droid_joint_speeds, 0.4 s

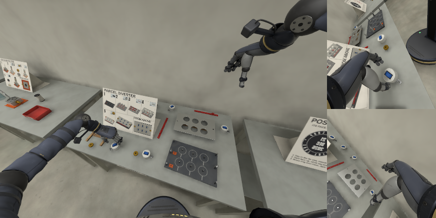R joints -15 130 28 110 105 -55 42, 518 -300 500, 0 0 -100, 100 0 0, 96, tips 15 -12 123, 21 106 124, 4 106 125, -13 107 122, -28 104 102. L joints 33 50 -43 77 96 -78 -88, 479 304 74, 0 0 -100, 10 99 0, 65, tips 15 -7 124, 24 -86 126, 6 -87 125, -10 -40 66, -21 -39 60. Torso joints 856. Base. Camera 131 -3 719, 70 -3 -71, -4 -100 0

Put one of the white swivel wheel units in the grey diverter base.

[0.00, 0.00, 0.00, 0.00, 0.00, 0.00, 0.00, 0.00, 0.000, 0.000, 0.000, 0.000, 0.000, 0.000, 0.000, 0.000, 0.000, 0.000, 0.000, 0.000, 0.000, 0.000, 0.000, -0.03, -0.13, -0.03, -0.23, -0.05, 0.06, -0.17, 0.32, 0.000, 0.000, 0.000, 0.000, 0.000, 0.000, 0.000, 0.000, 0.000, 0.000, 0.000, 0.000, 0.000, 0.000, 0.000, 0.000, 0.000, 0.000, 0.000]
